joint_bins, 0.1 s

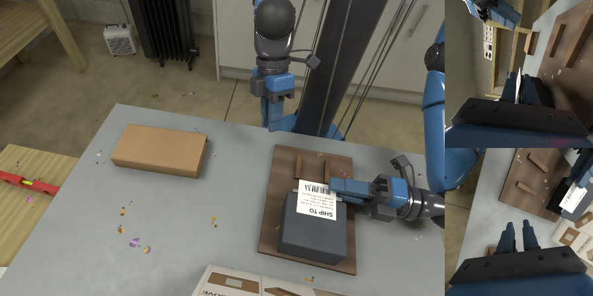R joints -26 -2 118 5 -94 62, 437 -22 906, 29 23 -93, 52 78 36, 20. L joints 24 11 57 88 -95 -22, 501 157 870, 30 -95 0, 0 0 -100, 16. Torso joints 708. Base. Camera 839 113 1385, -48 -33 -81, -53 85 -3

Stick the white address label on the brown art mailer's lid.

128 128 128 128 128 128 54 128 128 128 128 128 128 1 128 128 128 128
